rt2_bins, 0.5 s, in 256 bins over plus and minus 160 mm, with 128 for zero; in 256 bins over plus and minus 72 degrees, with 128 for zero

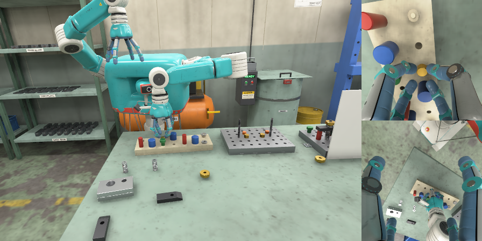R 353 39 322, 0 0 -100, 0 100 0, 126, tips 0 -73 123, 72 0 123, 0 72 123, -72 0 123. L 440 204 51, 0 0 -100, -58 -81 0, 24, tips 0 19 123, 19 0 123, 0 -19 123, -19 0 123. Base. Camera 1156 452 395, -91 -22 -36, -22 97 -4

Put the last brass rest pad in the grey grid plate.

0 128 128 128 128 128 128 0 128 128 128 128 128 128 128 128 128 128 128 128 129 128 122 128 128 128 206 128 128 128 128 128 128 128 128 128 128 128 128 128 128 128
